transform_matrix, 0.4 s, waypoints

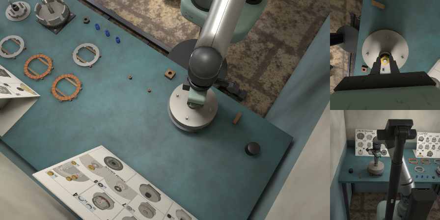R 512 223 132, -1 0 -100, 92 38 -1, 23. Camera 811 318 863, -27 -19 -94, -58 81 0
matrix: -0.383 0.924 -0.007 0.512 0.924 0.383 0.004 0.223 0.006 -0.005 -1.000 0.132; gripper: 0.023

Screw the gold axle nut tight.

matrix: 0.389 0.921 -0.009 0.513 0.921 -0.389 0.000 0.222 -0.004 -0.008 -1.000 0.132; gripper: 0.001
